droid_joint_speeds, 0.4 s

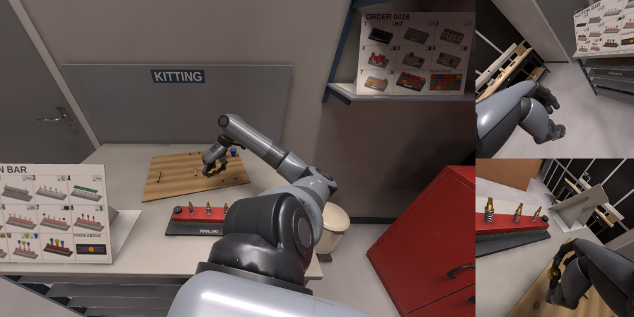R joints -38 53 52 105 100 -89 -60, 283 -594 933, 0 0 -100, 77 63 0, 11, tips 17 27 108, 25 64 109, 6 45 64, -13 42 57. L joints 76 126 -60 142 105 -51 25, 450 300 1128, 0 0 -100, -96 29 0, 32, tips 17 -22 124, 26 -71 124, 6 -71 124, -13 -40 67. Torso joints 645. Base. Head -77 36. Camera 69 -85 1415, 18 -78 -59, -98 -22 0

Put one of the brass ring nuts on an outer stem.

[-0.36, -0.29, 0.39, 0.77, 0.32, -0.27, 0.02, 1.00, 0.000, 0.000, 0.000, 0.000, 0.000, 0.000, 0.000, 0.000, 0.000, 0.000, 0.000, 0.000, 0.00, 0.00, 0.00, 0.00, 0.00, 0.00, 0.00, 0.67, 0.000, 0.000, 0.000, 0.000, 0.000, 0.000, 0.000, 0.000, 0.000, 0.000, 0.000, 0.000, -0.001, 0.000, 0.000, 0.000, 0.00, 0.00]
